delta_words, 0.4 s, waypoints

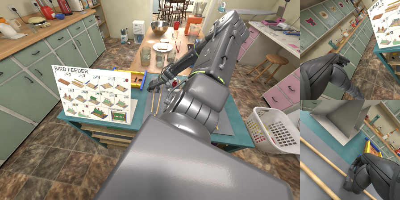R 25 539 489, 0 100 0, -99 0 13, 9, tips 14 24 91, 15 55 92, 5 37 62, -8 34 56, -18 33 50. L -501 368 16, -18 97 18, 68 26 -68, 81, tips 13 10 103, 18 -89 104, 3 -90 105, -11 -90 102, -24 -88 86. Base. Head -60 52. Camera 560, 0 79 61, 100 0 0

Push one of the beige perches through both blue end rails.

R right 4 down 12 near 1 ccw 1 close 1t500500500i499500500m500500500l500500500 L tipaway 0 B500500500 E500500
